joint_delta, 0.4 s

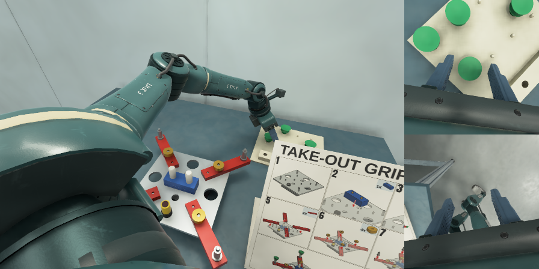R joints 98 97 -95 124 -89 93 -110, 309 -421 167, 0 0 -100, -68 -73 0, 60. L joints 88 43 -115 57 -62 40 -28, 653 338 49, 43 -25 -87, -51 -86 0, 56. Torso joints 405. Base. Head 50 40. Camera 84 65 523, 49 59 -64, 76 -64 0

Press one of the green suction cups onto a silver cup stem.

L471489510478507487482500 B500500500
